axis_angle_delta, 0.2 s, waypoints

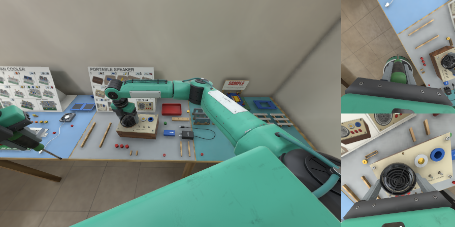R 592 61 99, 0 -1 -100, -58 -81 1, 96. L 446 344 274, 3 2 -100, 47 -89 -1, 29. Base. Head -20 49. Camera 129 -25 614, 62 -23 -75, -34 -94 0

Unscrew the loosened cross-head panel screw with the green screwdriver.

right position: 0.0 -0.1 0.8; rotation: 0.96 -0.28 0.01 0.4; gripper: 9.2
left position: 0.0 0.0 0.0; gripper: 0.0
base: 0.0 0.0 0.0
head: -0.1 0.0
